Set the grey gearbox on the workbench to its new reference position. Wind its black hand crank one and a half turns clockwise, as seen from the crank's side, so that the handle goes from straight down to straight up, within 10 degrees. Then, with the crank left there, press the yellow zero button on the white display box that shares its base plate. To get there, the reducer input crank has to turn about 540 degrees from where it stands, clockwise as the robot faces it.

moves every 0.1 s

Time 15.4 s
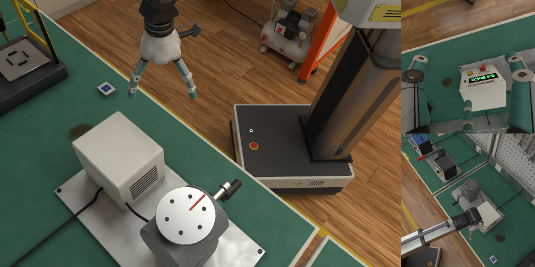C554 R484641382500600500505500400142t500418647i571541647m429541647e505580396

hold
R500500499500498501500t500504500i497498500m503498500
R501500497500496502500t500507500i494497500m506497500
R503500494499492505500t500510500i492495500m508495500
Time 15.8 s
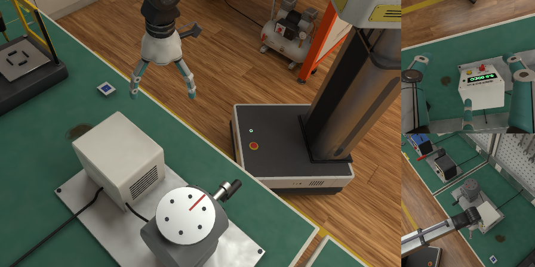C554 R484641381498600500509500400136t500424647i566538647m434538647e506580396

R504499491498487508500t500510500i491495500m509495500
R507498487498480511500t500508500i491495500m509495500
R509496483499474515500t500506500i491495500m509495500
R511493479500469518500t500505500i491495500m509495500
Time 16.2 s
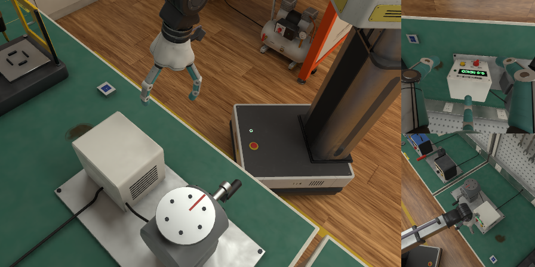C554 R487640374480598494541503409112t500435647i555532647m445532647e517580394

R513490477501466520500t500506500i491495500m509495500
R515487476502465522500t500507500i491495500m509495500
R516484475503465523500t500507500i497498500m503498500
R519481475504465523500t500508500i496498500m504498500
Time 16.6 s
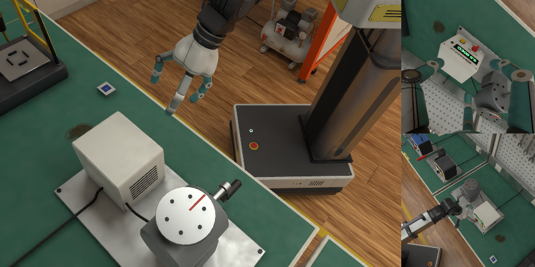C554 R493634363456588481577526441094t500443647i547527647m453527647e536580393

R521479476505465524500t500505500i500500499m500500499
R524476476506466525500t500505500i487493499m513493499
R527474476507467526500t500497500i499499500m501499500
R530472477508468528500t500500499m499500500
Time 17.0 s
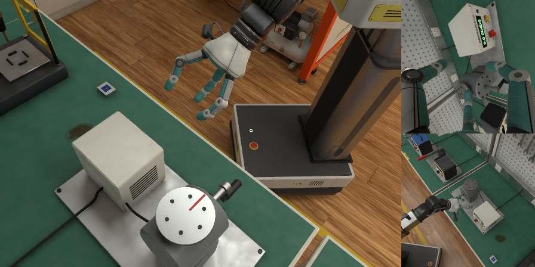C554 R503623352440571462579560487083t500446647i541524647m459524647e554580395

R532470478508468529500t500501500i501500500m499500500
R536469479508469529500t500504500i502501500m498501500
R539468480508470530500i501501500m499501500
R541468483508473530500
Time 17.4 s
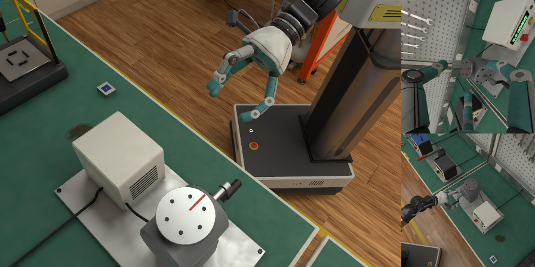C554 R519610343436548441542587525084t500449647i543525647m457525647e571580400

R540470486507476529500
R536474489505480526500
R530479492504484521500
R522485494502488515500
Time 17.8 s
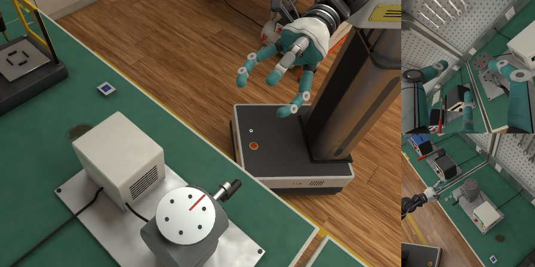C554 R534599338440531427501592539085t500449647i544525647m457525647e583580405

R514490497501493510500
R507495498500496505500
R503498499
hold
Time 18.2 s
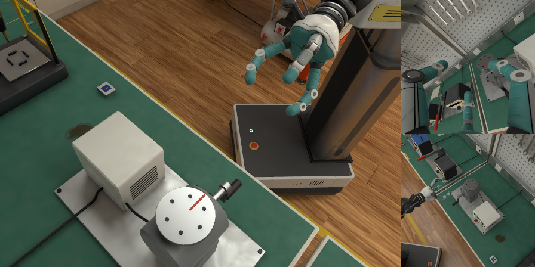C554 R537597337442528424492592539085t500449647i544525647m456525647e585580407

R500500500500500500500
hold
R500501500
R499504500e500504500
R500508500e500508500
R500512500e500512500
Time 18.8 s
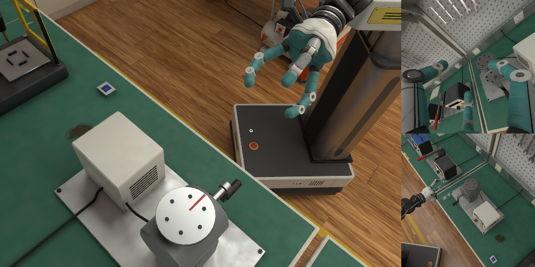C554 R537599337442528424493592539085t500449647i544525647m456525647e585582406

R500515501e500515500
R500519501e500519500
R500523500e500521499
R500526500e500522499
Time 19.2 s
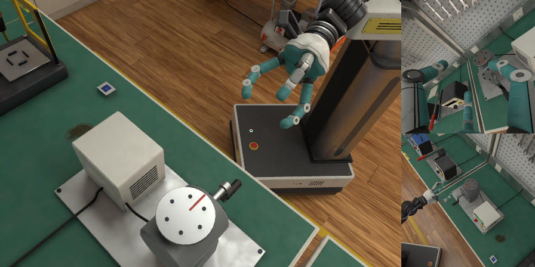C554 R537608337442528424493592540085t500449647i544525647m456525647e585589407

R500529500e499522499
R500527500e500522499
R500526500e500522499
R500524500e500522500
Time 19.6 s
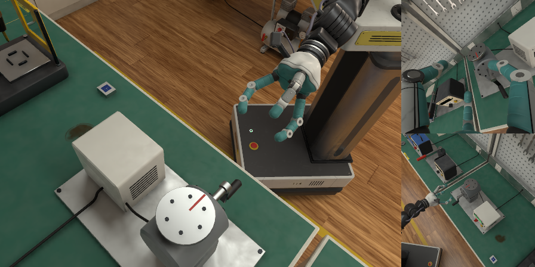C554 R537619337442530424494591541085t500449647i544525647m456525647e585599406

R500525500e500522500
R500525500e500522500
R500525500e500522500
R500525500e500522500
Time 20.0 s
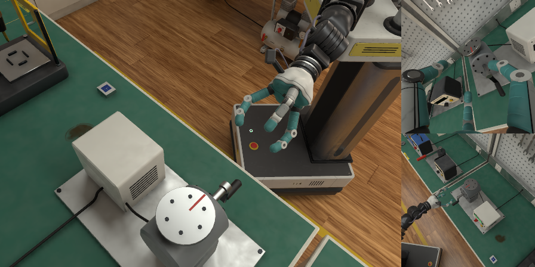C554 R537629337442530424493591541085t500449647i544525647m456525647e585609406

R500525500e500522500
R500525500e500522500
R500525501e500522500
R500525501e500522500
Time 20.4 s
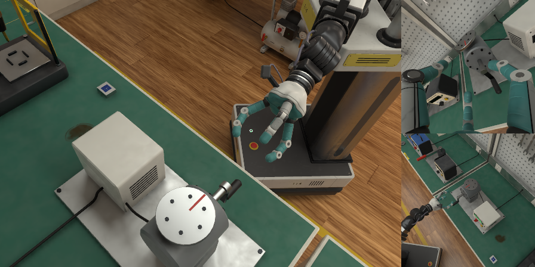C554 R537639337442530424494591541085t500449647i544525647m456525647e585619406

R500525500e500522499
R500525500e500522499
R500525500e500522499
R500525500e500522499
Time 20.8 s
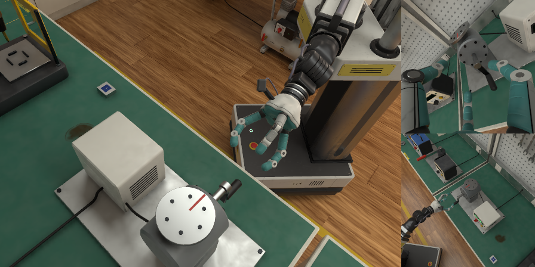C554 R537649337442530424494591541085t500449647i544525647m456525647e585629406

R500524500e500522499
R500525500e500522499
R500524500e500522500
R500524500e500522500
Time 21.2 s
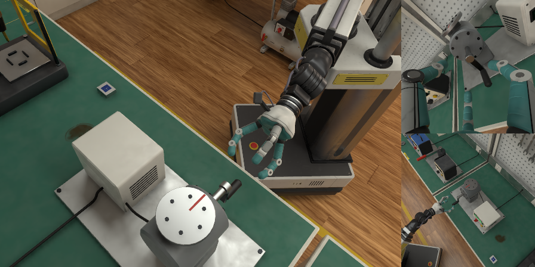C554 R537659337442529424493591540085t500449647i544525647m456525647e585639406

R500524500e500522500
R500525500e500522500
R500526500e500522499
R500525500e500522500
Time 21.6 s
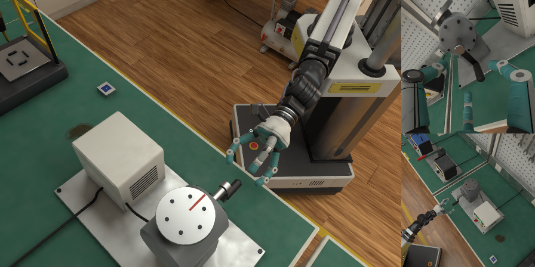C554 R537669337442530424494591541085t500449647i544525647m456525647e585649406

R500524500e500522500
R500521500e500522500
R500518501e501522501
R500514501e501516501
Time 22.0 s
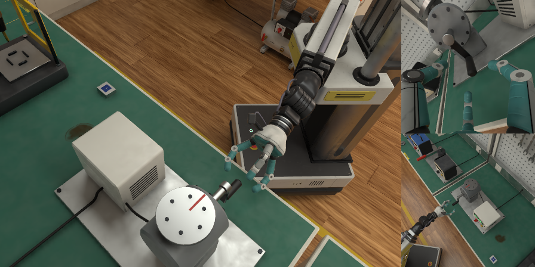C554 R537677337442528424493592539085t500449647i544525647m456525647e585659407

R500509500e500510500
R500504500e500505499
hold
R500500500
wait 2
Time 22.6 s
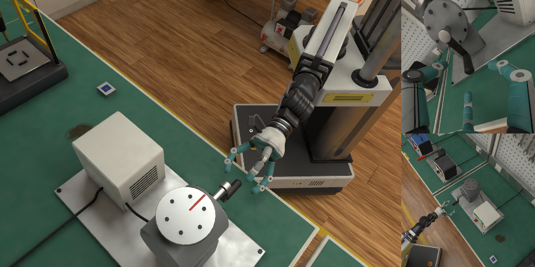C554 R537679337442528424493592539085t500449647i544525647m456525647e585662407

R499500499t500501500i499499500m501499500
R498500498t500505500i496498500m504498500
R496500497t500508500i493496500m507496500
R494500495500501500500t500510500i491495500m509495500
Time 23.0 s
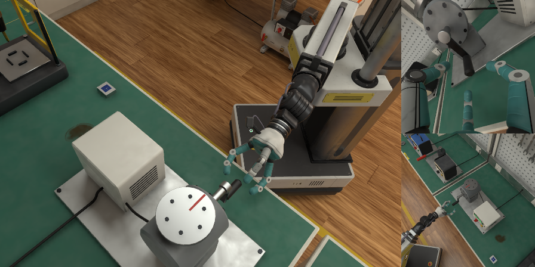C554 R536679336442528424493592539074t500456647i539523647m461522647e584662406

R492500493t500511500i490494500m510494500
R492500493t500511500i490494500m510494500
R491499493t500511500i490494500m511494500
R492499492500501500500t500511500i490494500m510494500
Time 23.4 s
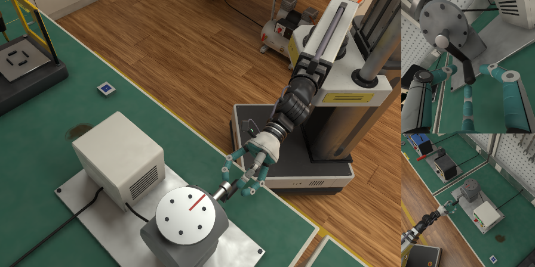C554 R532679333441528424493592539046t500470647i527516647m473515647e581662402

R493500492t500511500i490494500m510494500
R494500493t500508500i490494500m510494500
R495500496t500509497i489494496m510494496
R497499498t500502500i499499500m501500500
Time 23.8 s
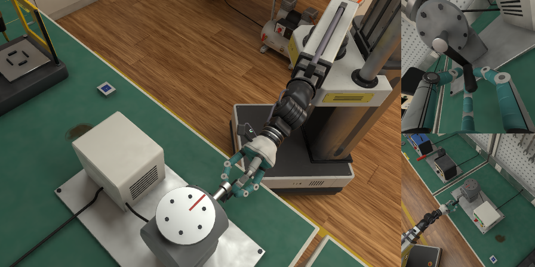C554 R530679330440528425493592539021t500481646i516509646m484509646e579662399

R499499499t500502500i500500501m499501500
Rt500509496i487492493m513493494
Rt500520490i473485483m526485484
Rt500520488i471483479m528484480
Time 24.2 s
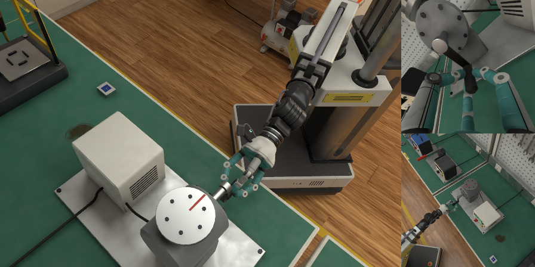C554 R529679330440528425493592539015t500487644i515508646m486508645e579662399

Rt500512494i478488486m521489487
Rt500506497i485492492m515493493
R501499501m514493493
Rt500506497
R501499501500500500500t500506497i485493492
Rt500505498i486493493m514494493
Rm513494493
Rt500504498i487494493
R502499500499501499500i488494494m512495494
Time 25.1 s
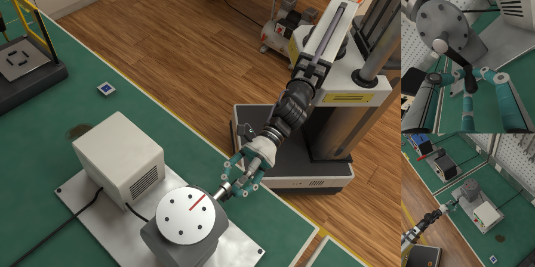C554 R530679330440528425493592539017t500486644i516509646m485508646e579662399

R503499498496501496500t500503499m511496495
R506499495492503491500t500502499i489495495
R510498492487505485500m510495495
R513495489481506480500
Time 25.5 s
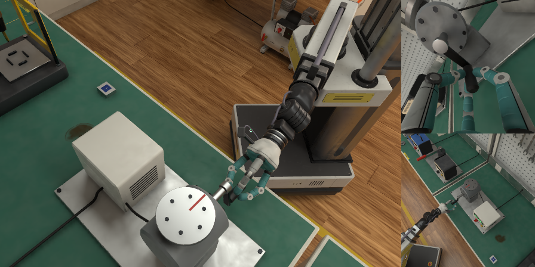C554 R533678327441527424511596525017t500486644i517509647m486509646e581662397

R514492487477507477500i489495495m509495496
R515490487475507476500t500501500
R513488489474506477500m508495496
R510487492475506478500t501500500i489495495m507497497
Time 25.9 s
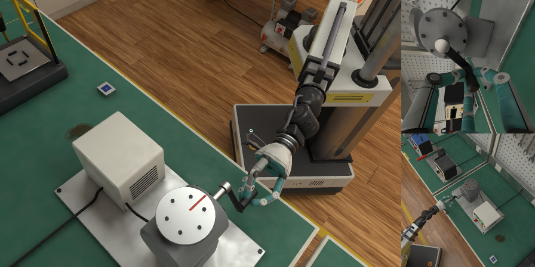C554 R538674322441519422545589488017t500486645i517510647m486508645e585662394

R509486493475505479500t500499500i490496495m506498497
R507485494476503480500t500498500i491497496m504498498
R505485496477502481500t500499500i493496497m503498499
R504485497477502481500t500502499i490495495m506496497
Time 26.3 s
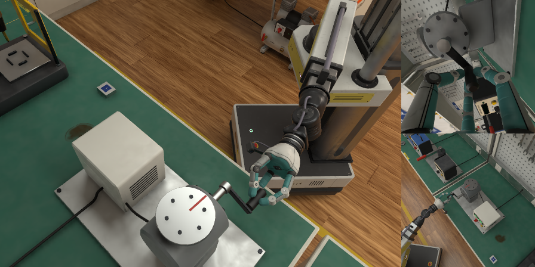C554 R541667320442509419566563459019t500484645i518509647m486508645e587662393

R503485498477501481500t500506497i485492492m510493494
R501484500478501482500t500507497i484492492m511493494
R500484501478501483500i484492492m511494494
R499484502478500482500i483492491m512494493
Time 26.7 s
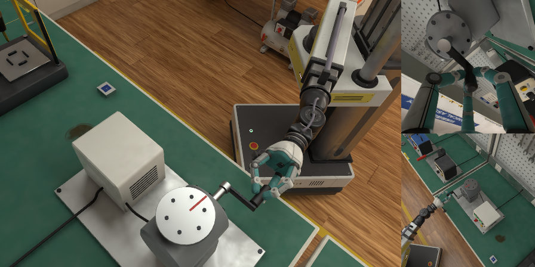C554 R542661319442498419578527443016t500486644i517509647m487507645e588662392

R497484503478499482500i484492492m512494494
R496484504478499482500t500505498i485493492m511495494
R495484505478498482500t500504498i485493493
R493485507477497481500i486494493
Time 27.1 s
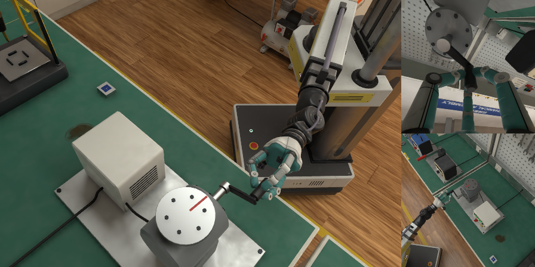C554 R541655320442488419582487444016t500486644i517508646m487507645e587662393

R492485508477497480500m511495495
R490485509476496480500i486494494
R488486511476495478500
R486488512475494476500t500503499i486494494
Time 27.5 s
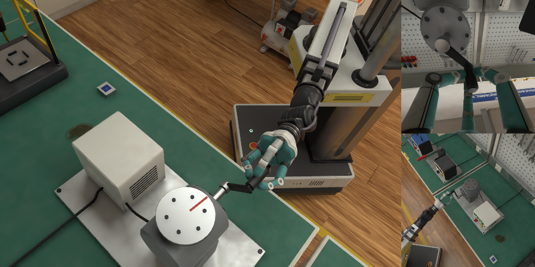C554 R537649324442479421574445461016t500487644i517509647m486508646e584662395

R484489515474493473500t500502499i487494494
R481491517472493470500t500501500i487495494m509495495
R479495519472493467500i488495494m508496495
R479500519473493466500t500500501i489495495
